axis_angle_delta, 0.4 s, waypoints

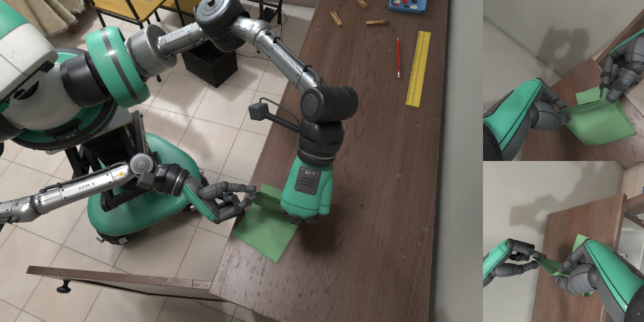R 572 353 911, 20 98 0, 82 -17 -55, 0, tips 15 36 125, 17 50 125, 6 44 68, -10 41 61, -21 40 55. L 637 410 923, -3 4 -100, -72 69 5, 0, tips 14 -39 125, 16 -52 126, 6 -44 66, -10 -41 59, -21 -41 53. Camera 780 285 1454, -46 14 -88, 42 90 -8

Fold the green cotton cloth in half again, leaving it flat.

right position: 1.6 -2.7 -3.6; rotation: -0.15 0.77 -0.62 16.6; thumb: 0.1 0.6 -0.2; index: 0.1 -0.6 -0.2; middle: 0.0 0.0 0.1; ring: 0.0 0.0 0.0; little: 0.0 0.0 0.0
left position: 1.9 -2.6 -3.5; rotation: 0.68 0.70 -0.23 8.4; thumb: 0.1 -0.9 -0.3; index: 0.1 0.8 -0.3; middle: 0.0 0.0 0.0; ring: 0.0 0.0 0.0; little: 0.1 0.0 0.0
